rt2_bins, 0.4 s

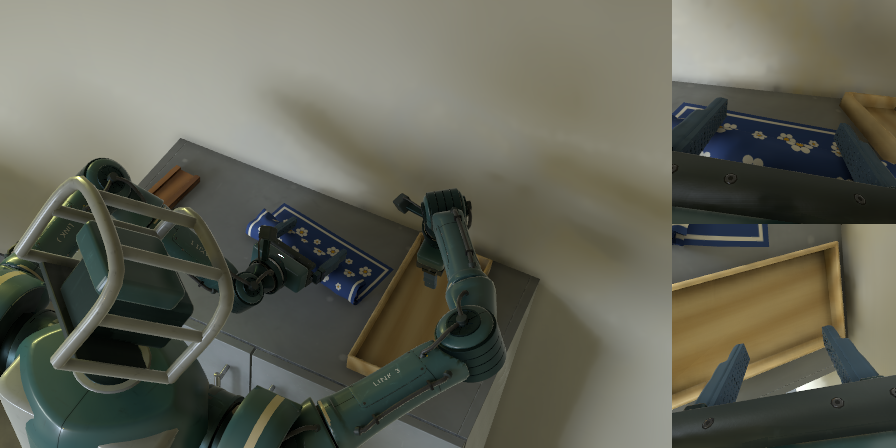R 617 -271 113, 32 1 -95, 95 -1 32, 76. L 605 -33 57, 96 -22 -15, -23 -97 -1, 110. Base. Camera -602 -533 1483, 64 25 -73, 43 -90 7

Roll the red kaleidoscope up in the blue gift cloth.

0 128 128 128 128 128 128 80 148 123 127 128 128 128 0 128 128 128
